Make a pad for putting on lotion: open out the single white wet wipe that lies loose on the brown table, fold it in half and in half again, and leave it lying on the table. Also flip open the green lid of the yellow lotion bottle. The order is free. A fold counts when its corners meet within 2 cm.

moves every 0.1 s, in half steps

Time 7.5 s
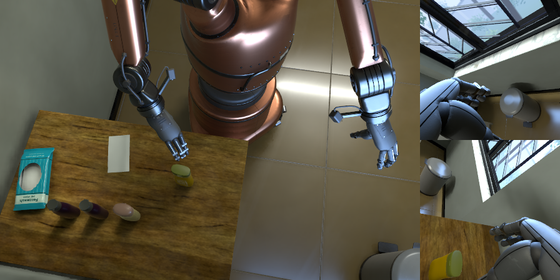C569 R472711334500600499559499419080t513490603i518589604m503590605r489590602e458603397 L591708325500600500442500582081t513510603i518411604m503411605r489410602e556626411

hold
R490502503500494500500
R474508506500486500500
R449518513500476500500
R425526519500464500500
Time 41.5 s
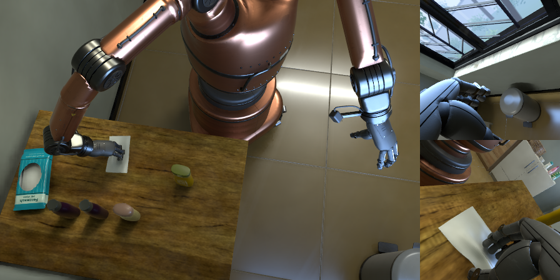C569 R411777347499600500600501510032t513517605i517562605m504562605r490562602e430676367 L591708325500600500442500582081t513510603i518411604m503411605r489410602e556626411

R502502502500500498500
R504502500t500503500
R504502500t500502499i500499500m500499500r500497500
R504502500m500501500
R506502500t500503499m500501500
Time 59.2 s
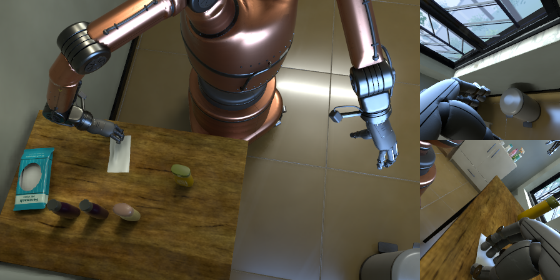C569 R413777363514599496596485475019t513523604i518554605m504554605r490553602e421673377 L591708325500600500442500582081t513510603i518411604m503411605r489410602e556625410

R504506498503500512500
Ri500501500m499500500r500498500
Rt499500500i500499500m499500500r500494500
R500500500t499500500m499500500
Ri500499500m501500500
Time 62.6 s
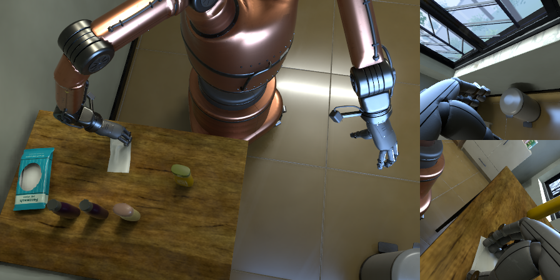C569 R417777362501600499597499475038t513513604i518563605m504564605r490564602e425665372 L591708325500600500442500582081t513510603i518411604m503411605r489410602e556625410

Rt500497501
Rt500502500i500499500m500501500r500495500
Rt500503500m500499500
Rt500504500m500499500
hold
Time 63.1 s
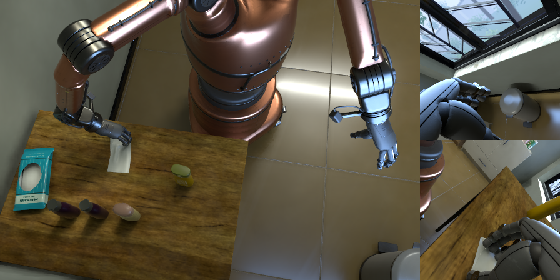C569 R417777362501600499597499475037t513514605i518563605m504564605r490559602e425665372 L591708325500600500442500582081t513510603i518411604m503411605r489410602e556625410

hold
R498500502499500490500t500505499i500498500m500499500r500499500
R498496502497500484500t501507499i500497500m500498500
R498490502497500488500r500499500
R498484500498498494500t500503500i500496500m500495500r500495500
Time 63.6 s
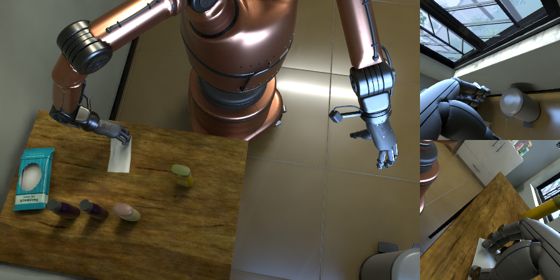C569 R417776362509600498596491475028t513520604i518560605m504562605r490558602e424667374 L591708325500600500442500582081t513510603i518411604m503411605r489410602e556625410

R494486494498494496500t500502500i500496500
R491494489500488498500t499502500m500496500
R487498487500482496500t500503500i500496500m500495500
R483498483500480496500
R481498483500480496500m500496500
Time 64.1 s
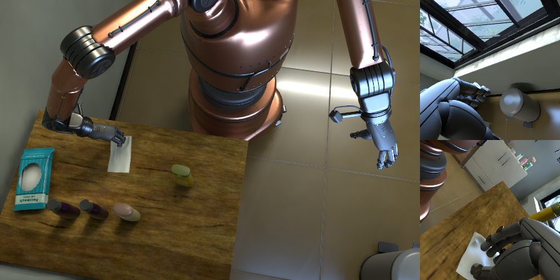C569 R414774358513599499599487489019t513523604i517554605m504555605r490554602e424671373 L591708325500600500442500582081t513510603i518411604m503411605r489410602e556625410

R483496483500480496500t500500501i501500500m499500500
R483496483498480496500t500505499i500498499m500499499
R483498483498480496500t499500500i500500501m500499500
R485498485500482496500t500504499i499497500m500498500
R489498487500484496500t500500501i500501500m500501500
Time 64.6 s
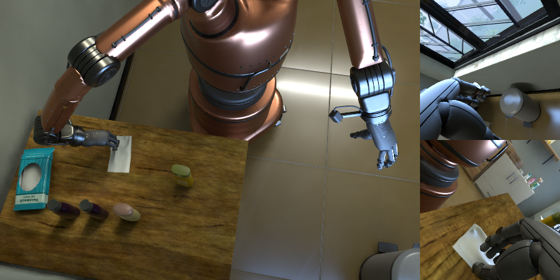C569 R409773354516599501598483507015t513526604i517553605m503554605r490554602e425680373 L591708325500600500442500582081t513510603i518411604m503411605r489410602e556625410

R492500493t501506499i500498499m500499500
Rt500499500m500500501
Ri500501501
R500498500t500497501
Rt500498501
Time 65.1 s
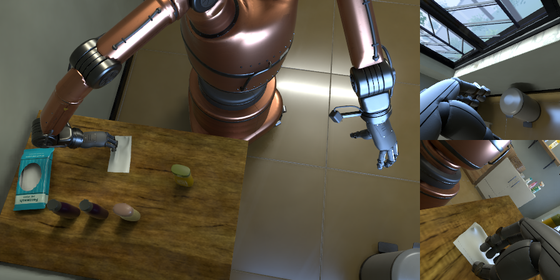C569 R409773354517599502598483509015t513526604i518553605m503554606r490554602e425683373 L591708325500600500442500582081t513510603i518411604m503411605r489410602e556625410

hold
R502502500500504500500t500502499i500497499m500498499r500499500
R506504500500510498500t500503499m500497499
R508504503500516498500m500498499
R510506505500520498500
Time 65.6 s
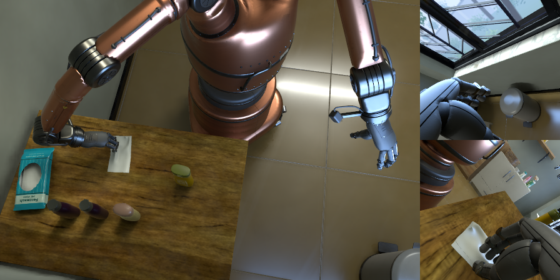C569 R410774354518598500598482500011t513527604i518551605m503551605r490553602e425682373 L591708325500600500442500582081t513510603i518411604m503411605r489410602e556625410

R510506503500520498500t500501500
R508504503500518498500
R506504502500514498500
R504506502
R500510500500502502500
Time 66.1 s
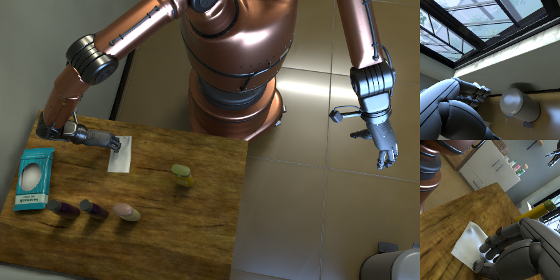C569 R412776354520598498597480489011t513528604i518551605m503551605r490553602e423681374 L591708325500600500442500582081t513510603i518411604m503411605r489410602e556625410

R500510500500500506500
R502506500501498514500r500494500
R506506498502498524500e515454479
R508506499502500524500r500496500
R508504501501500514500t499497501i500501500m500501500r500501500
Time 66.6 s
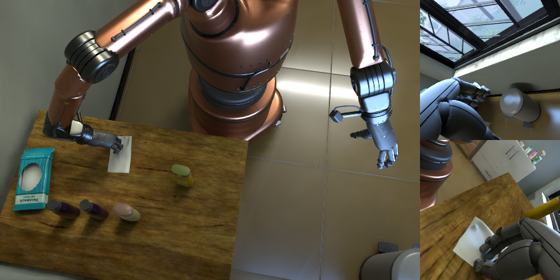C569 R412777354505600499599495489009t513529603i518551605m503551605r490548602e426673371 L591708325500600500442500582081t513510603i518411604m503411605r489410602e556625410

R508504501t499494501i500504500m500504500r500507500
R506504500502500502500i500505501m500505501r500508500
R506504500t500492501i500507501m500506501r500508500
R506504500t500491501
R508504499t500489501i500508501m500507501r500505500
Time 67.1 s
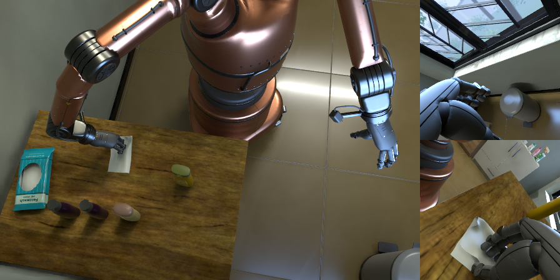C569 R413777354502600500599498488018t513524604i517555605m503556605r490557602e427671370 L591708325500600500442500582081t513510603i518411604m503411605r489410602e556625410

Rt500490501i500508501m500507501
R504504500t500490501
Ri500506500m500505500
hold
hold
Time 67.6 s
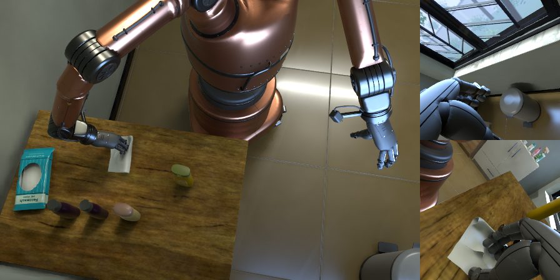C569 R414777354502600500599498488033t513518604i517563605m503563605r490560602e428670369 L591708325500600500442500582081t513510603i518411604m503411605r489410602e556625410

Rt500498500i500501500r500497500
Rt500502500i500497500m500499500
Rt500503500
R500504502500508504500
R504502506501522510500
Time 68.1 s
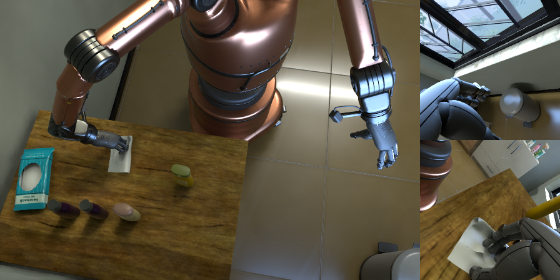C569 R414777354500600500599500484029t513520604i518562605m503562605r490557602e428670369 L591708325500600500442500582081t513510603i518411604m503411605r489410602e556625410

R506500506503524516500
R506500502505514518500t500501500i500499500m500499500r500499500
R506500500505504516500t500501500i500499500
R506500500503500514500m500500501
R506500498503500510500t500502500i500499500m500500501
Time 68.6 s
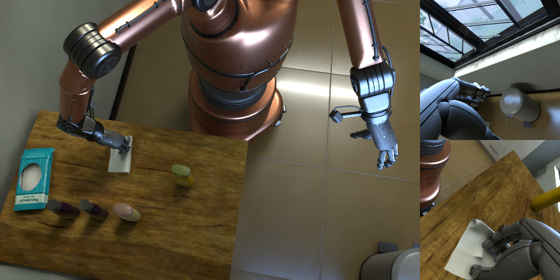C569 R415776354486599503596514475026t513521604i517559605m503561605r490556602e431662367 L591708325500600500442500582081t513510603i518411604m503411605r489410602e556625410

R506502498502500506500i500496500m500496500
R506502498t499504500m500495500r500497500
R504504500500500496500i500497500m500496500
R502502500i500497500m500496500
R502502500498500498500i500499500m500501500r500497500
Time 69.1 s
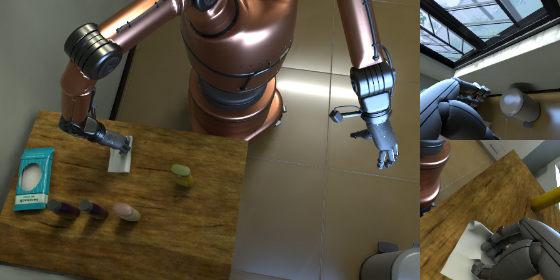C569 R416777354487599504596514475017t512525604i517554605m503555605r490554602e431661367 L591708325500600500442500582081t513510603i518411604m503411605r489410602e556625410

Ri500498500m500498500r500500499
Rt501502499i500501500m500500501r500497500
Rt500501500i500500501m500498501r500501500
Rt500502499i500501500m500501500r500497500
R498502502498500494500t500503500i500499500m500501500r500498500
R496504502497500482500t500499500i500500501m500499500r500501500
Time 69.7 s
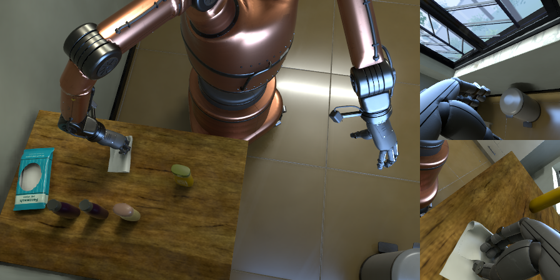C569 R417777354489599502596512475013t513527604i517553605m503554605r490551602e431662367 L591708325500600500442500582081t513510603i518411604m503411605r489410602e556625410

R496504502495500480500t500499500i500500501m500499500r500498500
R500502500t500501500i500499500m500499500
R504502500t500503500m500499500r500496500
Rr500498500
R504502498500500502500
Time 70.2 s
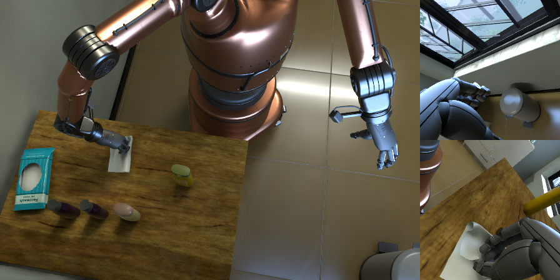C569 R417777354498600500597502475009t513529604i517550605m504552605r490548602e428666369 L591708325500600500442500582081t513510603i518411604m503411605r489410602e556625410

R504500498502500504500t500502499i501500500m500499500r500499500
R504500500
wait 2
Ri499500500
R500500500t500502500i499499500
R504500498498500496500t501506499i499497500m500499500
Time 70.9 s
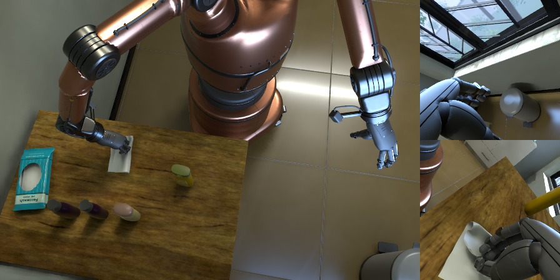C569 R418777354496600501597504475006t513531603i518550604m504550604r490547602e429665368 L591708325500600500442500582081t513510603i518411604m503411605r489410602e556625410

R506500498497500492500t501509497i500495498m500498499
Rt501509497i500495498m500497499r500499500
Ri500496499r500498500
Rm500498500
hold
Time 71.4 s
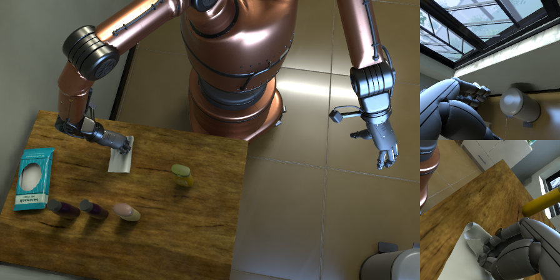C569 R419777353500600500597500475000t513538601i517547604m504547603r490546602e428666369 L591708325500600500442500582081t513510603i518411604m503411605r489410602e556625410

R500498500t501505498m500499500r500499500
Ri500496499m500499500
Rt501504499m500499500r500499500
hold
Rt501504499i500495498m500499500r500499500
R502496500502496502500m500498500r500499500
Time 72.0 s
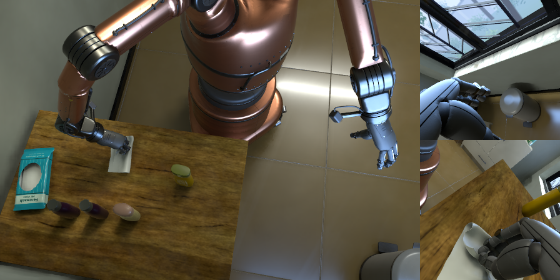C569 R419777353500600500597500475000t513539601i518546604m504546604r490544602e428666369 L591708325500600500442500582081t513510603i518411604m503411605r489410602e556625410

R506490498502494506500t501505499
R512484499501490510500t501505498i499495498r500499500
R518480499503486516500i499494498r500499500e521460487
R524476498504486522500m500498499r500499500
R528474496504486524500
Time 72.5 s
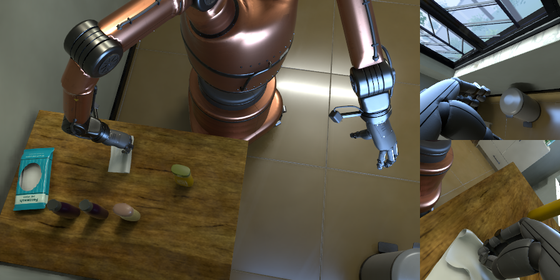C569 R422773353487599502598513484000t512540601i518545604m503545604r490543602e434657366 L591708325500600500442500582081t513510603i518411604m503411605r489410602e556625410

R524476498503490520500t501496503i500498501m500497501r500495500
R518484499503492514500t501496503r500499500
R510492501t501497503i500497501m500497501
Rt501500500i500498499m500499499
Rt501503499i500496498m500498499
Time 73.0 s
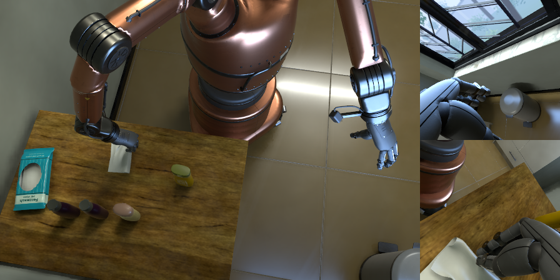C569 R426769353476597503597524491000t512536604i518545606m503543605r490541602e440649363 L591708325500600500442500582081t513510603i518411604m503411605r489410602e556625410

Rt501504499i500495498m500498499
hold
hold
R498500502500500498500t501502499i500501500m500501500r500503500
R494500502500498496500t501493500i500510501m500509500r500508500
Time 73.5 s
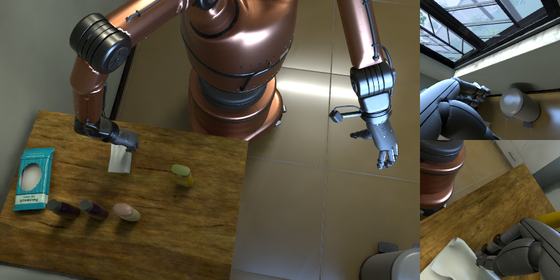C569 R426769353477597503597523491000t512535604i518542605m503543605r490543602e439650363 L591708325500600500442500582081t513510603i518411604m503411605r489410602e556625410

R490500501499496492500t501483500i501517502m500516501r500518501
R486502503499496488500t501481500i501519500m500518500r500519500
R482504505499496486500i500516499m500514500
R480504505499494486500i499508499
R482502503499494484500i499503499m500503500
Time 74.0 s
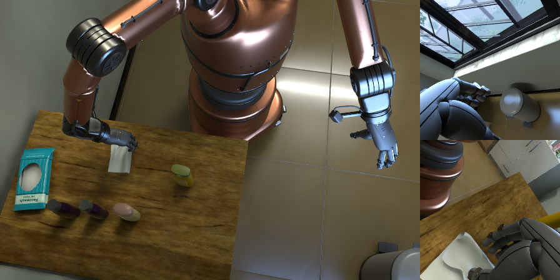C569 R422770353487599501599513495033t513517604i518562606m503562605r490562602e435655365 L591708325500600500442500582081t513510603i518411604m503411605r489410602e556625410

R482502505499494484500
R484504505499496486500
R486506503499496490500
R492510501500498494500
R496514502
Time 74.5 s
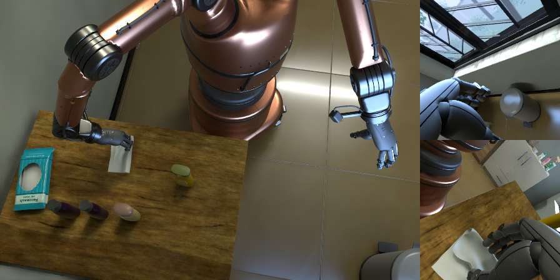C569 R418772354499600500600501499034t513516604i518563605m503563605r490563602e431662367 L591708325500600500442500582081t513510603i518411604m503411605r489410602e556625410

R498516500
R500516500
R500516500
R500514500
R500510500
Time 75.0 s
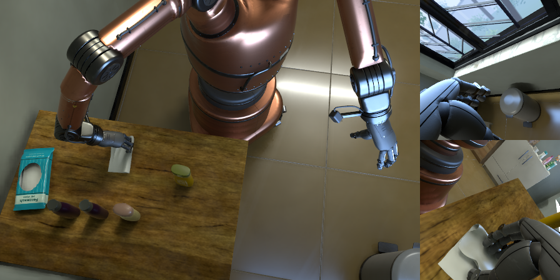C569 R418777354499600500600501499034t513516604i518563605m503563605r490563602e431667366 L591708325500600500442500582081t513510603i518411604m503411605r489410602e556625410

R500506502
R500504502
R500502500
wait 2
R502502500t500501500r500496500
R504502500t500504500i500499500r500494500
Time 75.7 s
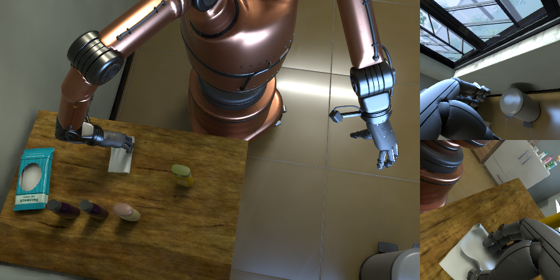C569 R418777354499600500600501499034t513516604i518562605m503562605r490563602e431668366 L591708325500600500442500582081t513510603i518411604m503411605r489410602e556625410

R504502500r500495500
R506502500m500500501
R506502500t500502500i500499500r500498500
R506502500m500499500
R506502500t500502500i500499500r500498500
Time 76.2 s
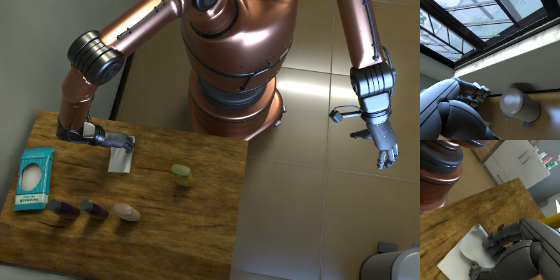C569 R419777354498600500600502499027t513520604i518560605m503560605r490557602e431667366 L591708325500600500442500582081t513510603i518411604m503411605r489410602e556625410

R508502501
hold
R506500498500498502500t500502500i500500501m500500501r500499500
hold
Rr500499500
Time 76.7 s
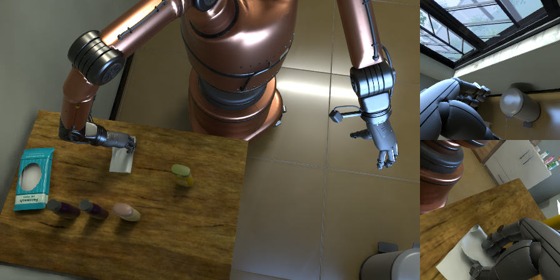C569 R421777354498600500600502499024t513522604i518558605m503559605r490555602e432666366 L591708325500600500442500582081t513510603i518411604m503411605r489410602e556625410

Rt500502500i500499500m500499500r500498500
Rm500498500r500498500
Ri500499500r500498500
Rt500502500i500499500
Ri500499500m500499500r500499500
Rt500503499i500497500m500498500r500499500
R502502500t500508498i500495499m500497500r500498500
R504502500t501512496i500492498m500496499
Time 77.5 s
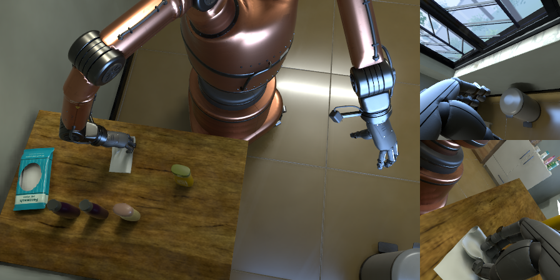C569 R421777354498600500600502499013t513529603i518554605m503555605r490551602e432666366 L591708325500600500442500582081t513510603i518411604m503411605r489410602e556625410

R504502500t501511497m500496499
R504500500t501508497i500495498m500497499r500499500
R506498500t500504499m500498500r500498500
Ri500498500m500498500
R502500500
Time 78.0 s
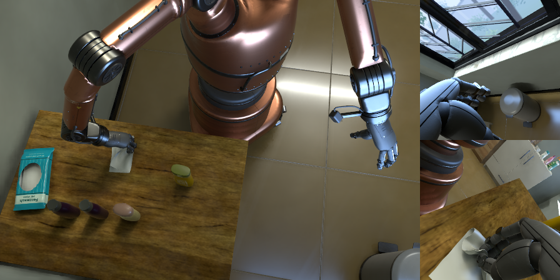C569 R422777354498600500600502499001t514537601i518549604m503551604r490549602e432666365 L591708325500600500442500582081t513510603i518411604m503411605r489410602e556625410

Rt500503499i499497500m500498500r500499500
Rt500504499i499496499r500498500
Rm500498500
Ri500496499
Rt500505499i500495499r500499500
Rm500498500r500499500
hold
Rt501506498i500494498m500497499r500498500
Rt501507497
hold
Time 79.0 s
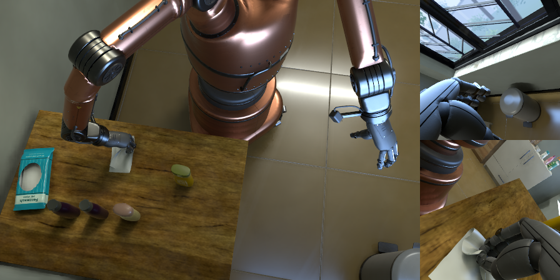C569 R422777354498600500600502499000t514537602i517549605m503548604r490545602e432665365 L591708325500600500442500582081t513510603i518411604m503411605r489410602e556625410

Rt501509496i500492497m500497499
Rt501514494i500489496m501495498
hold
Rt501514493i499489496
R500500500t501515493m500495498r500499500
R502498500i498488496
R502494500500500502500
R504490500m500495498r500499500
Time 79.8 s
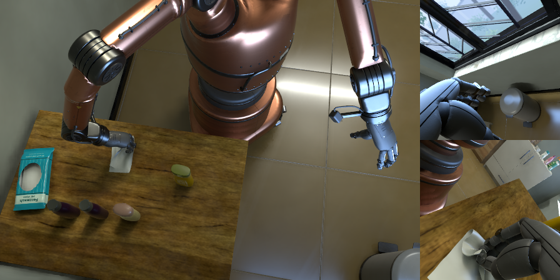C569 R422777354498600500600502499000t514537602i517549605m504548604r490544602e433665365 L591708325500600500442500582081t513510603i518411604m503411605r489410602e556625410

R506486500500500504500i500487495m500495498
R510482501499500510500t502516493
R514478499499500516500
R518474499500500524500m501495498
R520474499500500528500t501517492m501494498r500499500
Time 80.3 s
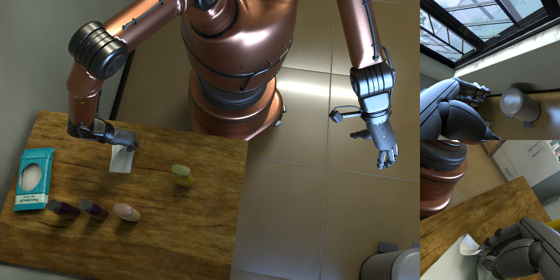C569 R425772354488599500599512499000t514537603i518548605m503547605r490543602e437655363 L591708325500600500442500582081t513510603i518411604m503411605r489410602e556625410

R518480501501500522500
R512486501501500516500
hold
Ri498487495
hold
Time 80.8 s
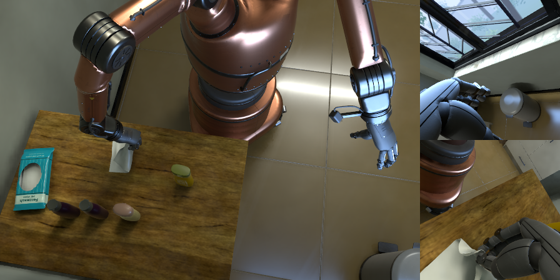C569 R427768354472596500596528499000t514537603i518548605m504547605r490542602e442647362 L591708325500600500442500582081t513510603i518411604m503411605r489410602e556625410

hold
Ri500486494m500494497
hold
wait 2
R502498500
R502494500502492502500
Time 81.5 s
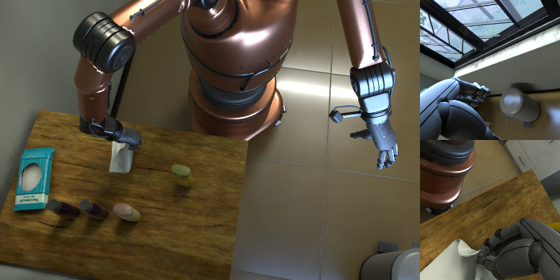C569 R427768354473596500596527499000t514537603i518548605m504546605r490542602e442647362 L591708325500600500442500582081t513510603i518411604m503411605r489410602e556625410

R504490500506484504500
R508484501510472507500e527488488
R512480501514462507500
R514480501515456509500
R516482499517456511500e575498465
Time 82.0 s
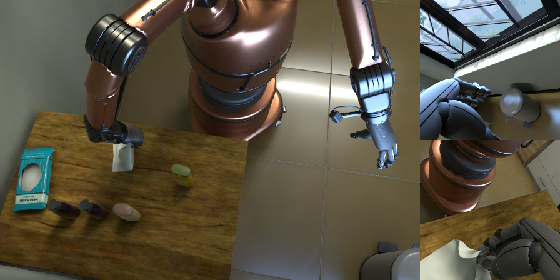C569 R430764354467594501590532529000t514537603i518548605m504546605r490542602e451645358 L591708325500600500442500582081t513510603i518411604m503411605r489410602e556625410

R518486499517456511500e589508460
R518490499517460511500e591514464
R514494499513470509500e576516473
R508496501508480507500e557516482
R504498500504490504500e531506492
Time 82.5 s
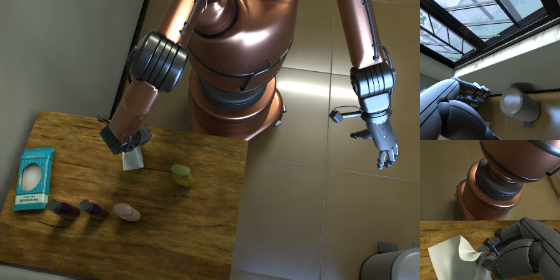C569 R433762354459591501574533558000t514537603i518548605m504546604r490542602e472648350 L591708325500600500442500582081t513510603i518411604m503411605r489410602e556625410

R502498500502496502500
hold
Ri499488495
hold
hold
Rr500499500
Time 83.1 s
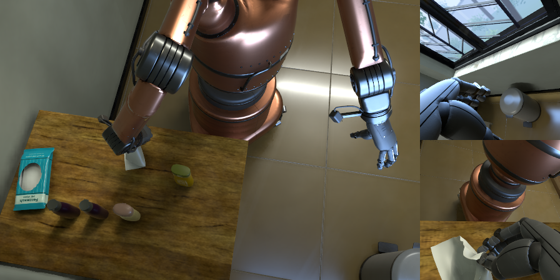C569 R434762354458591500572533561000t514538603i519546605m504545604r490542602e473648350 L591708325500600500442500582081t513510603i518411604m503411605r489410602e556625410

R500500502500502500500
R498494502498506500500
R496484502494512500500e500488504
R492472499490520499500e497478508
R490464499486528499500e487466515
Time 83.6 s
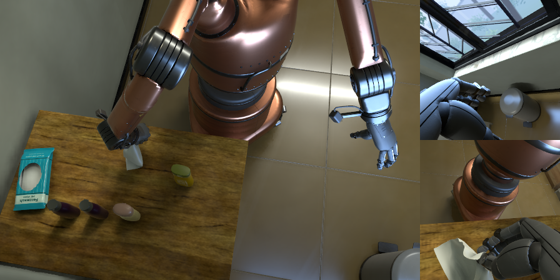C569 R432758354458591500579536550000t514538603i519546605m504545604r490542602e472645351 L591708325500600500442500582081t513510603i518411604m503411605r489410602e556625410

R484462501484534499500e472458522
R480462501484536497500
R478462502484536495500
R478466502484536495500
R482474501488528495500
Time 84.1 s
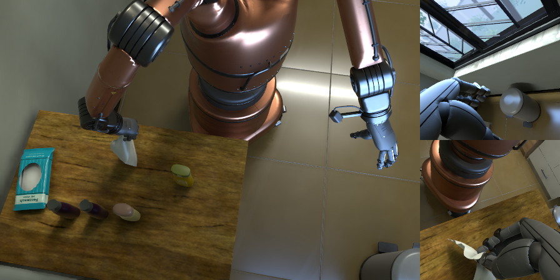C569 R427748354461592501591538516000t514538603i519546605m504545604r490542602e464635358 L591708325500600500442500582081t513510603i518411604m503411605r489410602e556625410

R488482499492518497500
R494490500496510498500
hold
hold
hold
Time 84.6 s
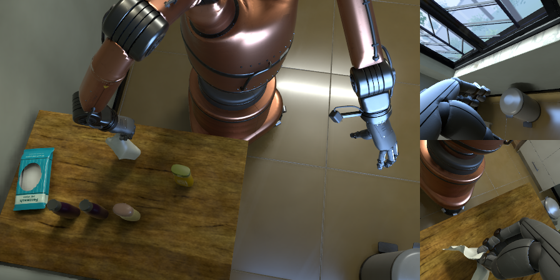C569 R426746354463593501592537510000t514538603i519546605m504545604r490542602e462633360 L591708325500600500442500582081t513510603i518411604m503411605r489410602e556625410

hold
hold
hold
hold
hold
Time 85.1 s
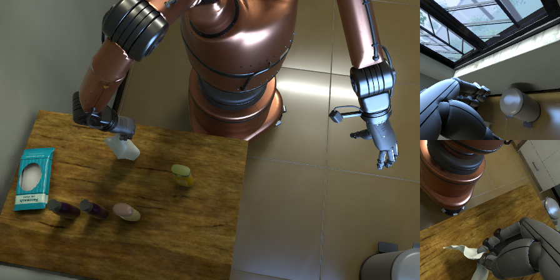C569 R426746354463593501592537510000t514538603i519546605m504545604r490542602e462633359 L591708325500600500442500582081t513510603i518411604m503411605r489410602e556625410

hold
hold
hold
hold
hold
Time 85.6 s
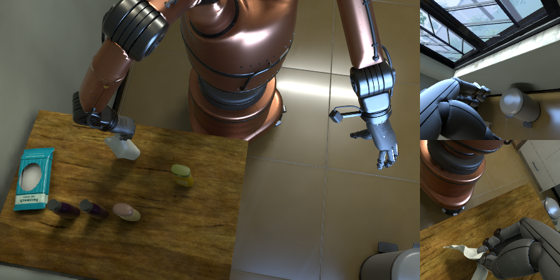C569 R426746354463593501592537510000t514538603i519546605m504545604r490542602e462633359 L591708325500600500442500582081t513510603i518411604m503411605r489410602e556625410

hold
hold
hold
R492494499500492498500
R482488499502482496500
